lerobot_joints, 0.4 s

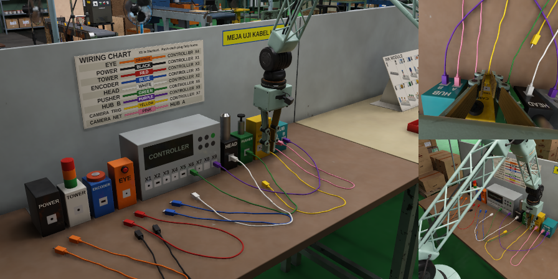R joints 94 49 102 0 26 -4, -26 -801 923, 0 -5 -100, 100 -1 0, 15. Torso joints 230. Base. Camera 1041 233 1540, -56 -74 -37, -79 61 -2
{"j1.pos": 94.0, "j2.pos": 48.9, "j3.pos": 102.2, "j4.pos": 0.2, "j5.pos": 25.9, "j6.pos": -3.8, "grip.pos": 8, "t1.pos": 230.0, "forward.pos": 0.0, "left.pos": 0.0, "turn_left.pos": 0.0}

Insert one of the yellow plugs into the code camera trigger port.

{"j1.pos": 94.0, "j2.pos": 49.1, "j3.pos": 101.7, "j4.pos": 0.2, "j5.pos": 26.2, "j6.pos": -3.8, "grip.pos": 0, "t1.pos": 230.0, "forward.pos": -0.2, "left.pos": 0.0, "turn_left.pos": 0.0}
